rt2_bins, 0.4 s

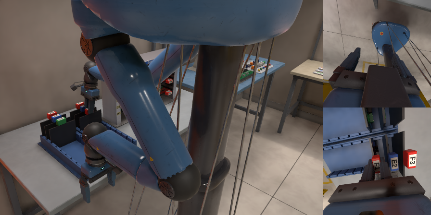R 631 -89 138, 1 14 -99, 100 -1 0, 20. L 151 216 124, 0 0 -100, 0 -100 0, 94. Base. Camera -419 608 792, 56 -69 -45, -76 -65 5

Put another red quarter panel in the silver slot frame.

0 128 128 151 128 128 128 255 128 128 128 128 128 128 0 128 128 128
